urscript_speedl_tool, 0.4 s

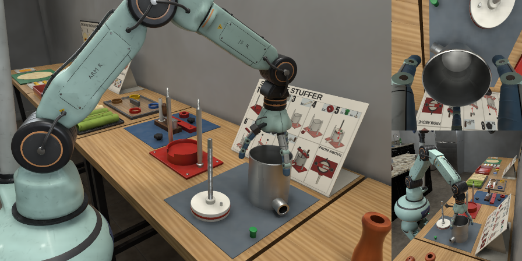R 203 424 782, 0 100 0, -28 0 96, 142, tips 0 -82 147, 71 41 147, -71 41 147. Base. Camera 566, -1 40 92, 100 3 0

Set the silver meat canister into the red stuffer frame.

speedl(in_tool([0.000, 0.000, 0.000, 0.00, 0.00, 0.00]), a=5)
rq_move(34)
set_thumb([0.000, 0.033, 0.001])
set_index([-0.025, -0.015, 0.000])
set_middle([0.025, -0.015, 0.000])
set_base([0.000, 0.000, 0.000])
